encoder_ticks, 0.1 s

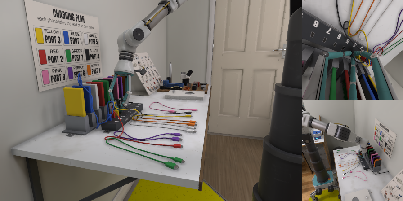R joints 76 37 -119 86 92 -37 -46, 579 -142 50, 4 32 -95, -6 95 31, 0, tips 0 -10 195, 4 4 200, -2 3 201. Torso joints 520. Base. Camera 214 562 286, 30 -92 -25, -95 -30 -2
2915,2464,699,3030,3099,1629,1521,0,0,-10,195,4,4,200,-2,3,201,520,0,0,2048

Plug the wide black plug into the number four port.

2895,2451,727,2981,3165,1598,1435,74,0,22,181,-44,-26,165,47,-27,163,519,0,0,2048
